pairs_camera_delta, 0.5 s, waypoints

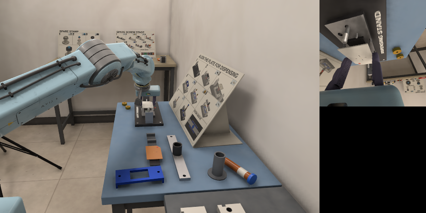R -81 -17 1011, -5 74 68, -99 3 -11, 48. Camera 436, 2 -92 -39

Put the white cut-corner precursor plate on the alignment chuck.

position x=+0 y=+8 z=+5 rotation rx=-0.2 ry=+0.1 rz=-0.1 grip=-10
